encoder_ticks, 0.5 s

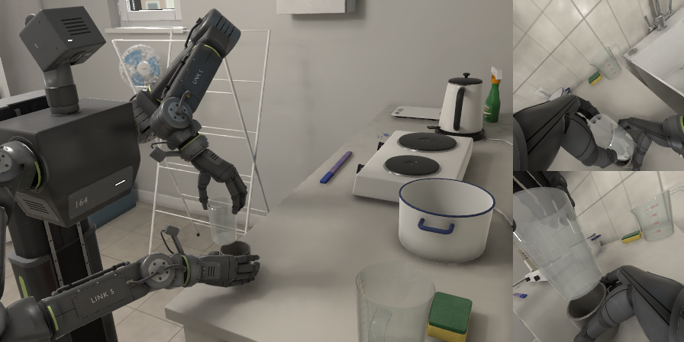R joints 51 43 -79 117 24 -19 112, 447 50 43, -16 91 -37, 98 17 0, 81, tips 13 -8 104, 17 86 105, 3 87 105, -10 87 102, -23 86 87. L joints 138 17 -120 123 86 -68 112, 437 27 176, 0 0 -100, -98 -17 0, 52, tips 13 -7 105, 17 -71 106, 4 -72 105, -10 -67 102, -23 -69 92. Torso joints 713. Camera 930 -656 586, -47 80 -37, 87 49 -5
2628,2540,1153,3381,2325,1835,3317,81,13,-8,104,17,86,105,3,87,105,-10,87,102,-23,86,87,3615,2245,687,3451,3025,1270,3322,52,13,-7,105,17,-71,106,4,-72,105,-10,-67,102,-23,-69,92,713

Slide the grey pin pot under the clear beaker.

2622,2545,1156,3388,2322,1833,3318,59,13,4,105,17,74,105,3,72,105,-10,72,102,-23,76,91,3615,2245,686,3451,3025,1270,3322,37,13,-22,104,17,-63,105,4,-67,105,-10,-66,102,-23,-69,92,713
